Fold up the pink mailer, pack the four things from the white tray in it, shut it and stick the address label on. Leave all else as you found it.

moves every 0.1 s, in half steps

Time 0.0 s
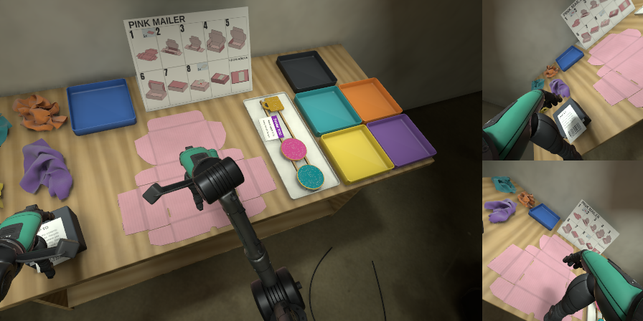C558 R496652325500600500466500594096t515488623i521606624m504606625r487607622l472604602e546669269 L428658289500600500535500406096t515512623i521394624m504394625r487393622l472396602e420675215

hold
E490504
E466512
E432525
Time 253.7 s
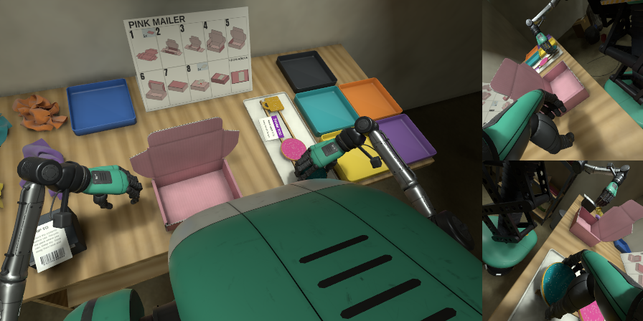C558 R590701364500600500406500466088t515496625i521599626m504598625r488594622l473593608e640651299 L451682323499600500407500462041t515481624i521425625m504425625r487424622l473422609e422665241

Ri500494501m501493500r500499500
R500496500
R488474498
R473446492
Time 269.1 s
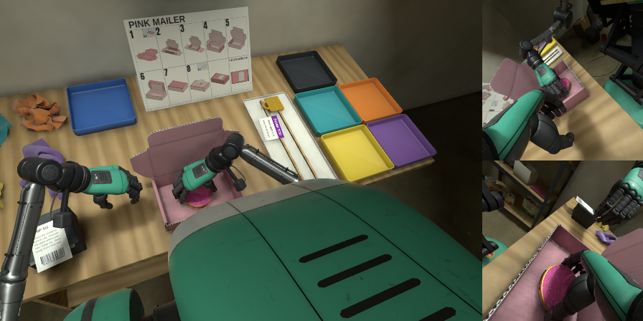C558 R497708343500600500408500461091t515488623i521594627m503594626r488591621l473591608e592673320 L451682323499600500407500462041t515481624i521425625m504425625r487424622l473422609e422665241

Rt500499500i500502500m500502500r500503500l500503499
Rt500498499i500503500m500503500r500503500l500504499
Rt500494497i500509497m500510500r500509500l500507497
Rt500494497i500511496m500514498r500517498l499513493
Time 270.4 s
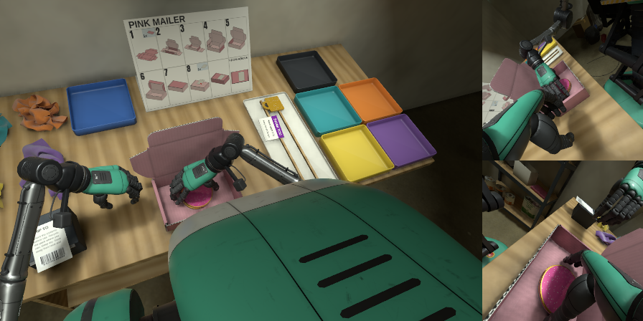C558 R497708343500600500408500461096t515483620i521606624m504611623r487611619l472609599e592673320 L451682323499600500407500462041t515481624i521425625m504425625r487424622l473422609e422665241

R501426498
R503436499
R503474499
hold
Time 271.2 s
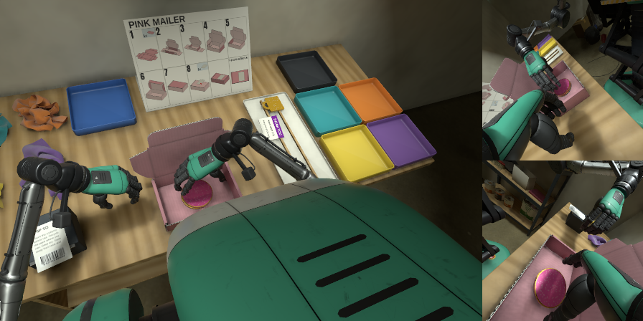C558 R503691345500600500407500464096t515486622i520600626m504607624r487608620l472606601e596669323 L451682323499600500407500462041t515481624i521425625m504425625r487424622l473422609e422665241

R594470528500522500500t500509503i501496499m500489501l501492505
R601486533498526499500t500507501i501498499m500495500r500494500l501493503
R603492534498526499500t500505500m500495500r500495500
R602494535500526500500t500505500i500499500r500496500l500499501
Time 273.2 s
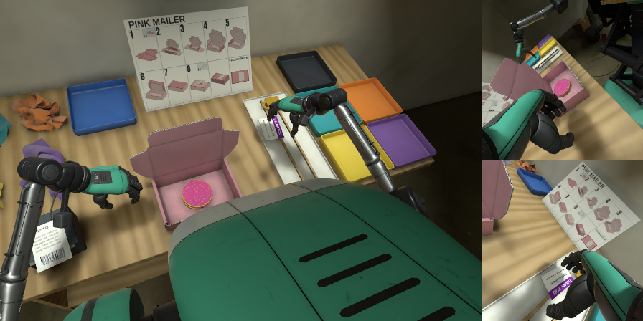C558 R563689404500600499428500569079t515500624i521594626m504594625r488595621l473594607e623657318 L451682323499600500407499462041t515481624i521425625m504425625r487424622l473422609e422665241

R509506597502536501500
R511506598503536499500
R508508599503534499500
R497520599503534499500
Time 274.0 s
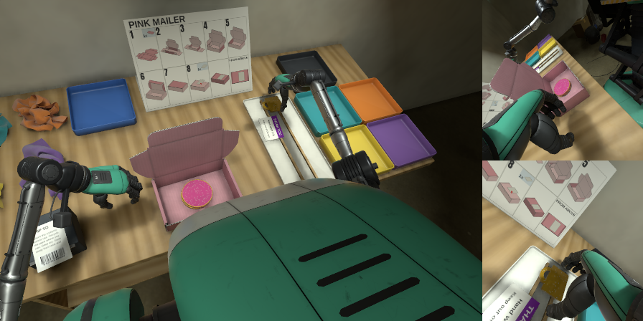C558 R563699441498600499464501593079t515500624i521594626m504594625r488595621l473594607e594651338 L451682323499600500407499462041t515481624i521425625m504425625r487424622l473422609e422665241

hold
R499500502
hold
R500500500501500498500
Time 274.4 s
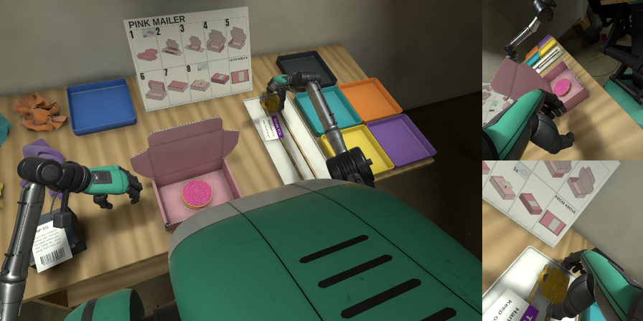C558 R562701442499600500465500594079t515500624i521594626m504594625r488595621l473594607e592650339 L451682323499600500407500462041t515481624i521425625m504425625r487424622l473422609e422665241

hold
hold
R497506501t500502500i500499500m500498500r500498500l499500500
R497512501t500504501i499500500m500499500
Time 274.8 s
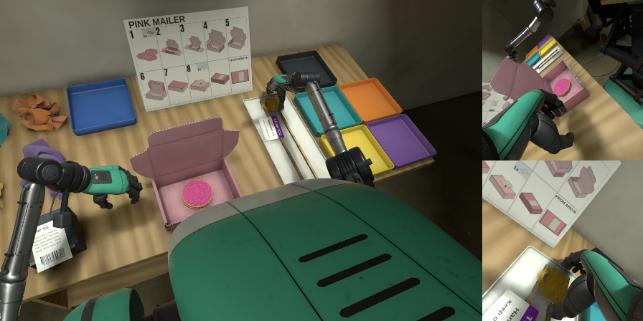C558 R562702442500600500465500594078t515500624i521594626m504593625r488594621l473593608e591650339 L451682323499600500407500462041t515481624i521425625m504425625r487424622l473422609e422665241

R497516501t500510501i500497500m500498500
R497514501t499500500i500501500m499500500
R497516501t500503500i500499500m500498500
R499516502t500496499m500499500
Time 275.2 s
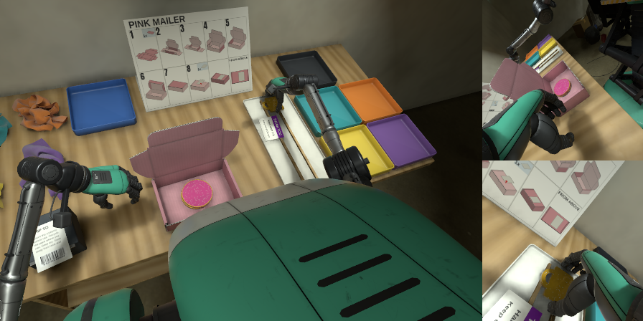C558 R562705443500600500465500594073t515505625i521593626m504592625r488593621l473592608e590650339 L451682323499600500407500462041t515481624i521425625m504425625r487424622l473422609e422665241

R499516502m501500500
R497514501m500501500
R498510499
Rt500499500
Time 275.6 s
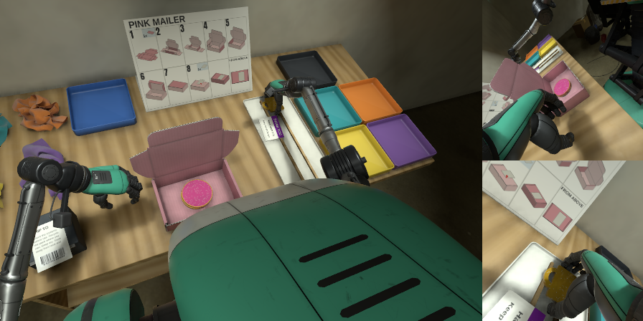C558 R561708443500600500465500594075t515502624i521592626m504592625r488593621l473592608e588650339 L451682323499600500407500462041t515481624i521425625m504425625r487424622l473422609e422665241

hold
hold
Rt500504500m500497500r500497500l500497501
Rt500506500i500497499m500495500r500494500l500494501
Rt500506500m500495500l500495501
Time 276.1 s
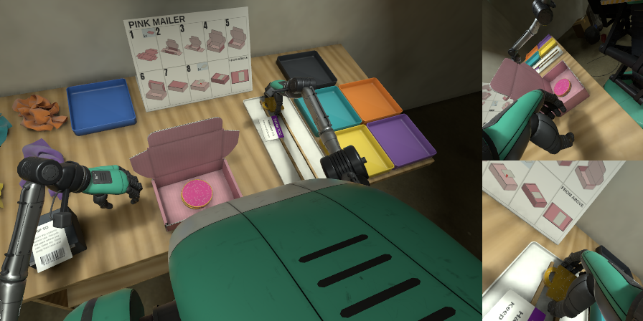C558 R561708443500600500465500594068t515506624i521590625m504589625r488589621l473586610e588650339 L451682323499600500407500462041t515481624i521425625m504425625r487424622l473422609e422665241

Rt500506500i500496500m500495500r500494500l499498500
Rt500505500i500494500m499500500r500495500l499502499
Rt499500500i500494500m500501500r500499500l499503498
Rt500502500i500499500m500499500l499502498
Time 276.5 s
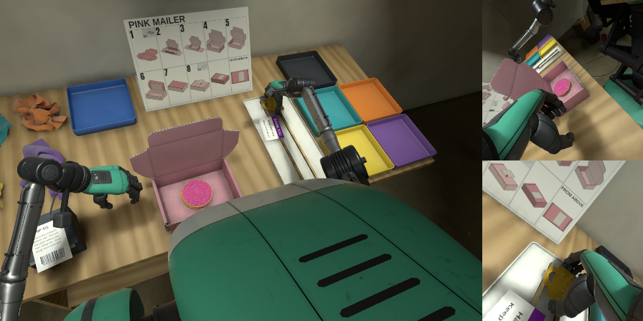C558 R561708443500600500465500594065t515507624i521586625m504588625r487586621l473583611e588650339 L451682323499600500407500462041t515481624i521425625m504425625r487424622l473422609e422665241

Rt500509500i500498500m500497500r500499500
Rt501517499i500495500m500495499r500498500
Rt501520498i500492500m500494499
Rt501518498i500491500r500497500
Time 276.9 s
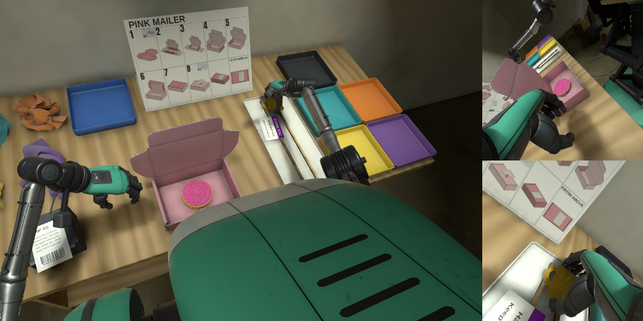C558 R561708443500600500465500594062t516510624i521587625m504587625r487587621l473584609e588650339 L451682323499600500407500462041t515481624i521425625m504425625r487424622l473422609e422665241

R500498500t500518498i500489500m500494500l500498500
R500492500
R500486500
R500482500
R501478498
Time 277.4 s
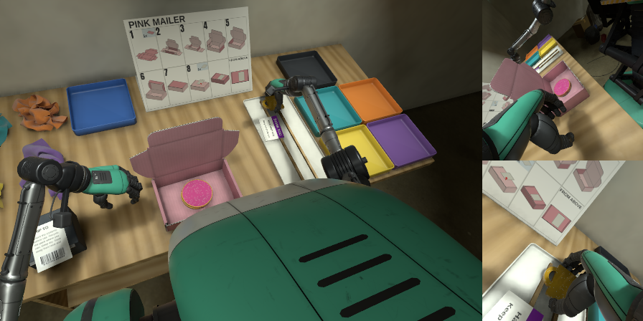C558 R561706443500600500465500594061t516510624i521587625m504586626r487587621l473582609e589650339 L451682323499600500407500462041t515481624i521425625m504425625r487424622l473422609e422665241

R502466494
R504460489
R503472491
R500490494
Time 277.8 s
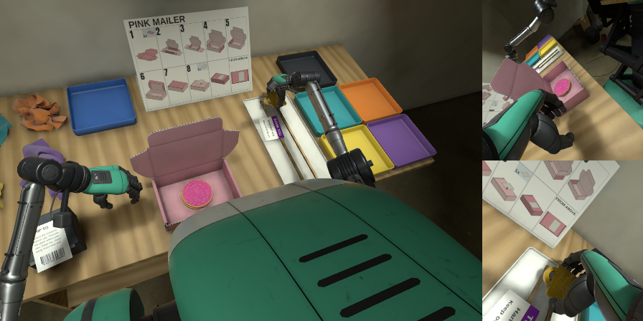C558 R562700441500600500465500594061t516510624i521587625m504586626r487587621l473582609e593651338 L451682323499600500407500462041t515481624i521425625m504425625r487424622l473422609e422665241

hold
hold
R509480471500490500500
R517458438500480500500
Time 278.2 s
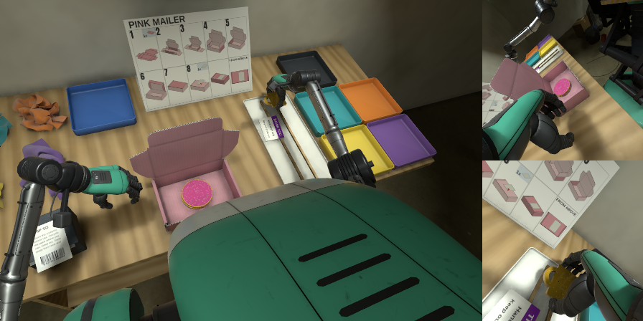C558 R562699440500600500463500593061t516510624i521587625m504586626r487587621l473582609e595652337 L451682323499600500407500462041t515481624i521425625m504425625r487424622l473422609e422665241

R520450418500474500500
R515454414499472502500
R505470412497468501500
R495484411497464501500
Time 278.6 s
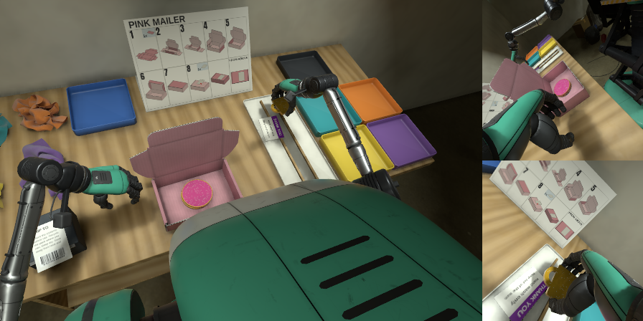C558 R565690423500600501446499584061t516510624i521587625m504586626r487587621l473582609e611657327 L451682323499600500407500462041t515481624i521425625m504425625r487424622l473422609e422665241

R489492409497464501500
R489492409497464501500
R489492409498462499500
R489492409498462499500
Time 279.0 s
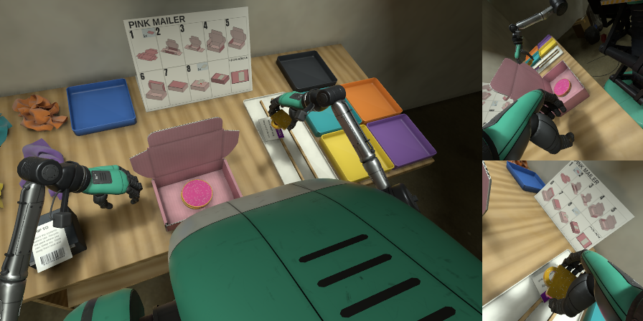C558 R563688404500600501427500568061t516510624i521587625m504586626r487587621l473582609e622658318 L451682323499600500407500462041t515481624i521425625m504425625r487424622l473422609e422665241

R489494409497464501500
R488494410497464501500
R488492410497462501500
R486490412497462501500t499518498r501496500
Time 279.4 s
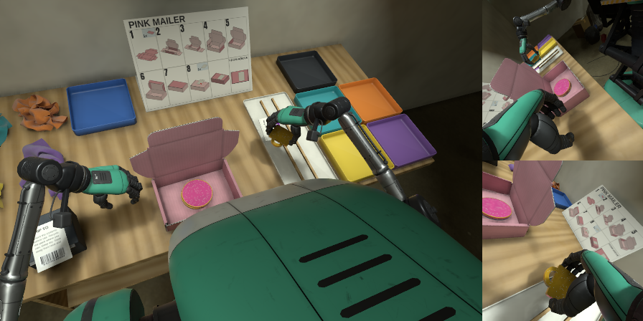C558 R561687386500600500412500547061t516510624i521587625m504586626r487587621l473582609e630656310 L451682323499600500407500462041t515481624i521425625m504425625r487424622l473422609e422665241

R473494422497464501500
R458496435498464499500
R448498445500464500500
R447498446500464500500
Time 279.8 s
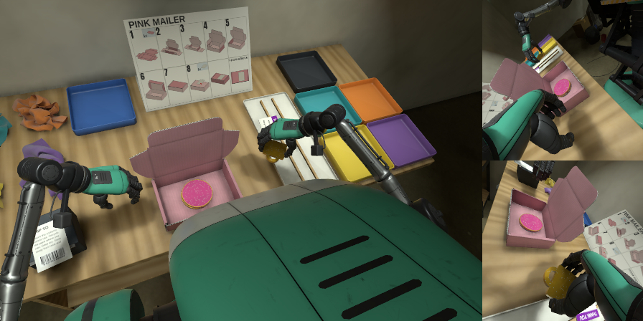C558 R553686372500600500403500523061t515510624i521587625m504586626r488586621l473582609e631656309 L451682323499600500407500462041t515481624i521425625m504425625r487424622l473422609e422665241

R445498446499464502500
R445498446497464501500
R445498448500464500500
R444500450500464500500
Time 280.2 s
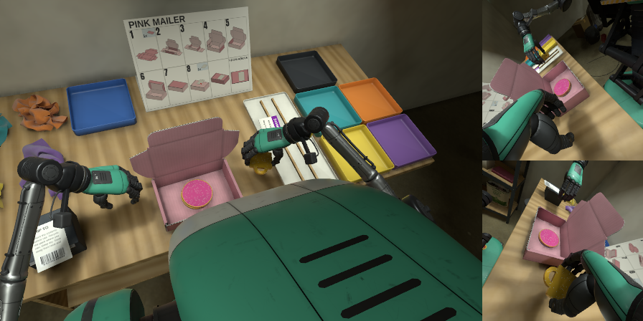C558 R542686361500600500400500498061t515510624i521587625m504586626r488586621l473582609e627659312 L451682323499600500407499462041t515481624i521425625m504425625r487424622l473422609e422665241

R431502455500470500500
R418502463499476502500
R409504469499480502500
R407504470500480500500
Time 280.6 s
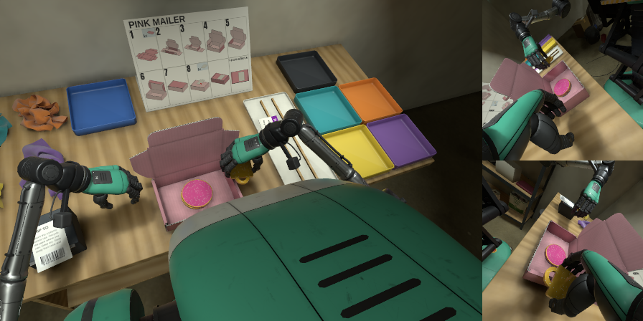C558 R527687353500600500402500479061t515510624i521587625m504586626r488586621l473582609e615663318 L451682323499600500407499462041t515481624i521425625m504425625r487424622l473422609e422665241

R407504468500480500500
R409506469499482502500
R415518471499484502500
R420532475500486500500
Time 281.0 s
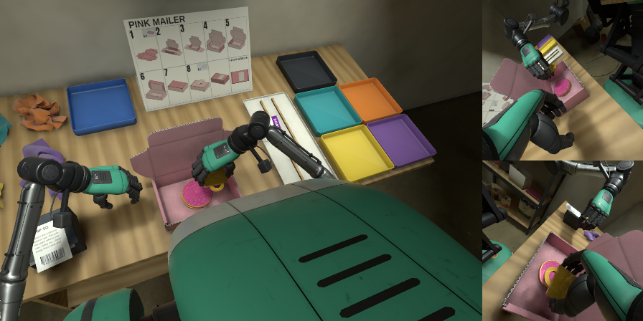C558 R508689347500600499406500466061t515510624i521587625m504586626r488586621l473582609e600667323 L451682323499600500407499462041t515481624i521425625m504425625r487424622l473422609e422665241

R434552478502490501500
R451566482501494503500
R476558489
R493540495
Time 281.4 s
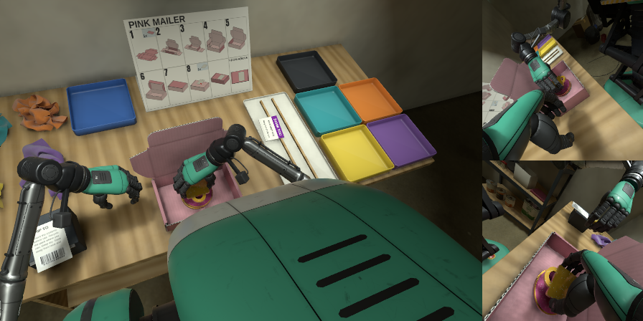C558 R497700343500600499408500461061t515510624i521587625m504586626r488586621l473582609e592671322 L451682323499600500407500462041t515481624i521425625m504425625r487424622l473422609e422665241

R502518501
R502506501500500500500
hold
hold
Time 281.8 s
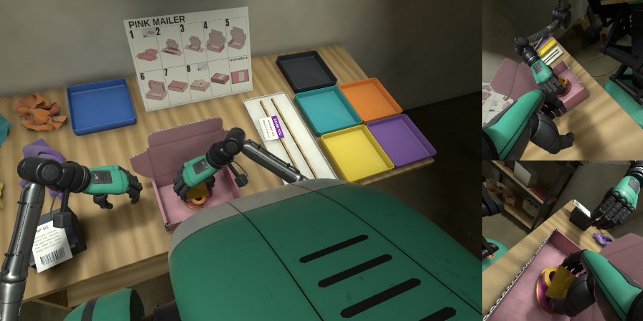C558 R497703343500600500408500461061t515510624i521587625m504586626r488586621l473582609e592671321 L451682323499600500407500462041t515481624i521425625m504425625r487424622l473422609e422665241

R500504500
R502508501
R502510501
R501510503
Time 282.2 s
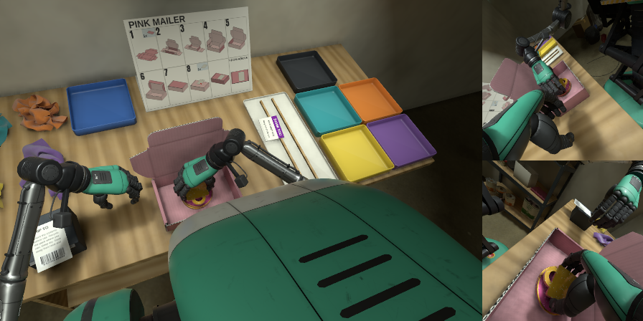C558 R498704344500600500408500461061t515510624i521587625m504586626r488586621l473582609e592671321 L451682323499600500407500462041t515481624i521425625m504425625r487424622l473422609e422665241

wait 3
Rt500514499i499492500m501496499r500497500
Rt500505500i500497500m500499500r500499500
Rt500499500i500501500m500501500r500501500l500501500
Rt500499500m500501500r500502500l500502500
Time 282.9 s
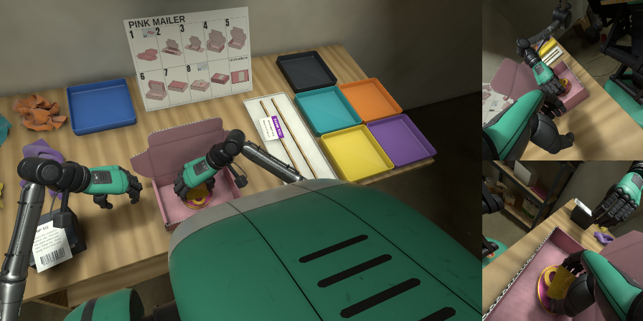C558 R498705344500600500408500461063t515509624i521587625m504587626r488587621l473583609e592671321 L451682323499600500407500462041t515481624i521425625m504425625r487424622l473422609e422665241

Rt500499500i500502500m500502500r500502500l500503500
Rt500498500i500503500m500503500r500503500l500503500
Rt500493500i500506500m500506500r500505500l500506500
Rt500489500i500510500m500510500r500510500l500510498
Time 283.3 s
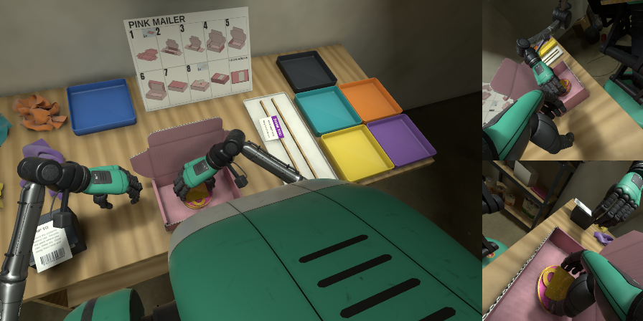C558 R498705344500600500408500461071t515505624i521591625m504591626r488591622l472588609e592671321 L451682323499600500407500462041t515481624i521425625m504425625r487424622l473422609e422665241

Ri500506500m500506500r500507500
Ri500502500l500506497
hold
hold
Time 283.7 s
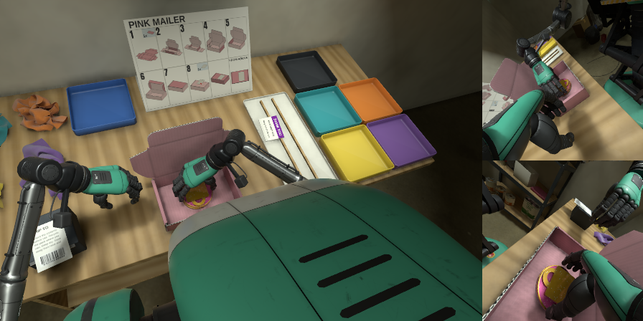C558 R498705344500600500408500461086t515496624i521597625m504597626r488597622l473595607e592671321 L451682323499600500407500462041t515481624i521425625m504425625r487424622l473422609e422665241

R507458498t500495500i500504500m500506500r500506500l499506497
R520420499500502500500t500490498i500511498m500512499r500509499l499510495
R546412508500508500500t500489496i500511496m500513497r500512498l499513493
R570432517500514500500i500507497r500508498l499511494
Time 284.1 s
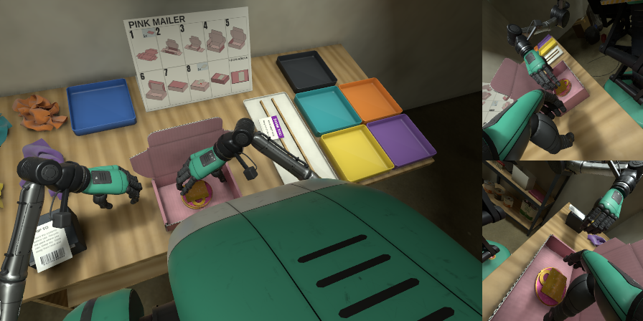C558 R504691345500600500407500464096t515486622i521607624m504609624r488609620l472605602e595669323 L451682323499600500407500462041t515481624i521425625m504425625r487424622l473422609e422665241

R590460527500520500500
R602480531500524500500
R605492532498528499500i500504498
R605494532498528499500
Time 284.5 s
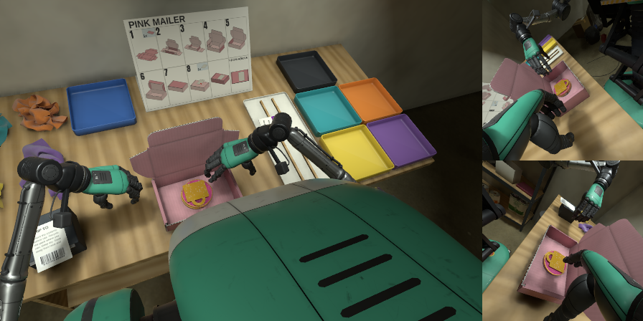C558 R524687351499600500402499481096t515484620i521606624m504611623r487611620l472607600e613664319 L451682323499600500407500462041t515481624i521425625m504425625r487424622l473422609e422665241

R601494533499530497500
R596496535501530498500e570468460
R577496539501532498500
R561500544503534499500
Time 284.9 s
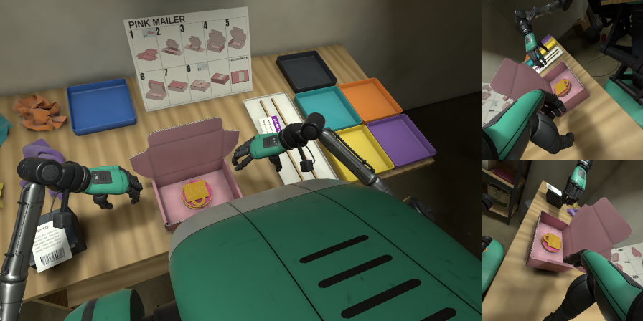C558 R542686359499600500400499504096t515484620i521606624m504611623r487611620l472607600e628658310 L451682323499600500407500462041t515481624i521425625m504425625r487424622l473422609e422665241

R550500548503536497500
R548500548503536497500
R547500547503536499500
R547500545504536500500
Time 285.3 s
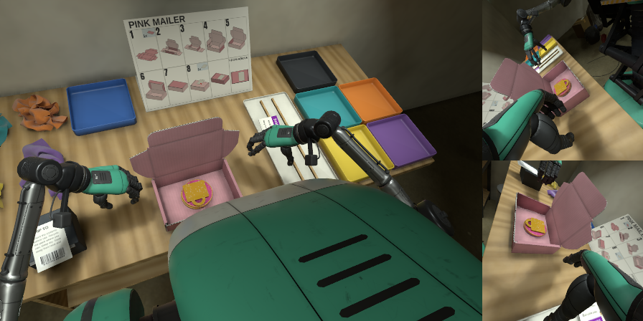C558 R552686368501600502404500529096t515484620i521606624m504611623r487611620l472607600e633655307 L451682323499600500407500462041t515481624i521425625m504425625r487424622l473422609e422665241

R549500546505536498500
R544500548505536498500
R529504553503536497500
R513508558503536497500
